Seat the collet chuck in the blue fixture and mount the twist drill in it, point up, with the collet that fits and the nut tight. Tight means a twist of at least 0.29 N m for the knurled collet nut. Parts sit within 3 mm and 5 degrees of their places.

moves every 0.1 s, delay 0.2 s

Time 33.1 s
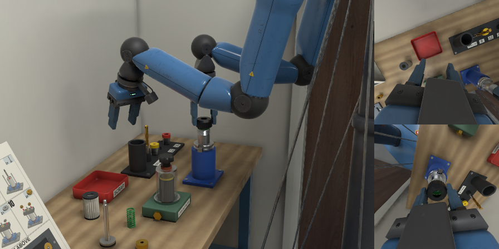C519 R512614598500600499402500483049e589576611 L453606574478593528579500562054e536575526

R500502500
R500504500
R500504500
R500503500
R500503500
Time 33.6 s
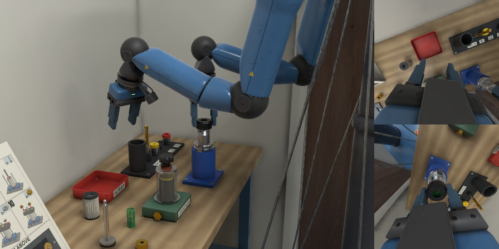C519 R512616598500600500402500483049e589576611 L453606574478593528579500562054e536575526

R500502500
hold
hold
R500501500500522500500
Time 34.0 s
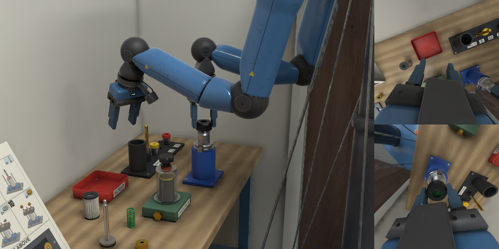C519 R512617598500600500402500483049e589576611 L453606573478593528579500562054e536575526

R500501500500545500500
R500501500500553500500
R500501500500553500500
R500501500500554500500
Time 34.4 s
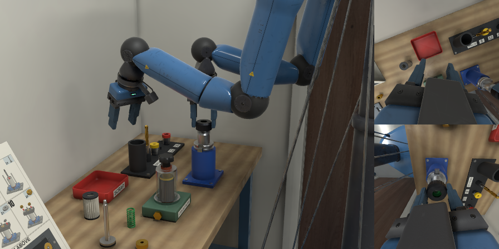C519 R512617598500600499406500535049e589576611 L453606573478593528579500562054e536575526

R500501500500554500500
R500501500500554500500
R500501500500554500500
R500501500500554500500
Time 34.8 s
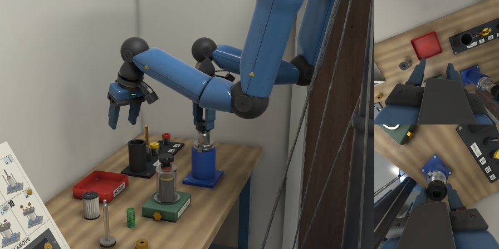C519 R512617598500600499461500592049e589576611 L453606573478593528579500562054e536575526

R500501500500554500500
R500501500500553500500
R500501500500553500500
R500501500500554500500
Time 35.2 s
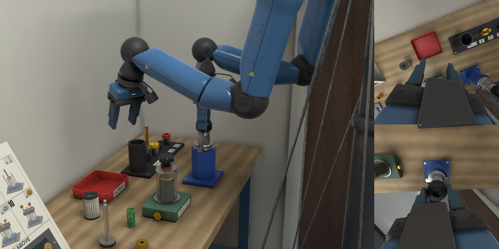C519 R512617598499600500540500592049e589576611 L453606573478593528579500562054e536575526

R500501500500554500500
R500501500500554500500
R500501500500554500500
R500501500500554500500
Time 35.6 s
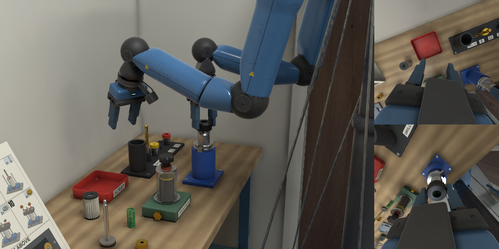C519 R512617598499600500594500533049e589576611 L453606573478593528579500562054e536575526

R500500500500554500500
R500500501500554500500
R500500501500553500500
R500500500500553500500
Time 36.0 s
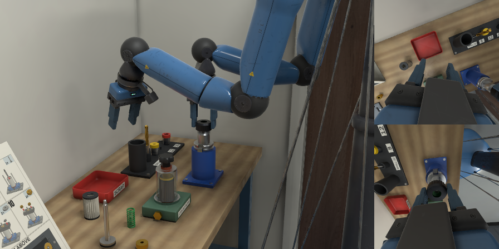C519 R512617598500600501588500453049e589576611 L453606573478593528579500562054e536575526

R500500500500550500500
R500500500500531500500
hold
hold
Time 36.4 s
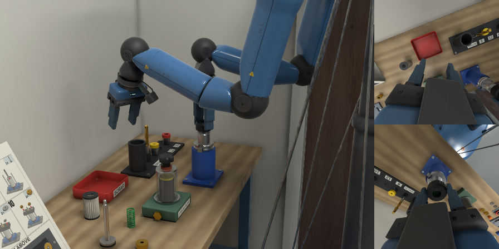C519 R512617598500600500541500409049e589576610 L453606574478593528579500562054e536575526

hold
R500501500500500500513
hold
hold
hold
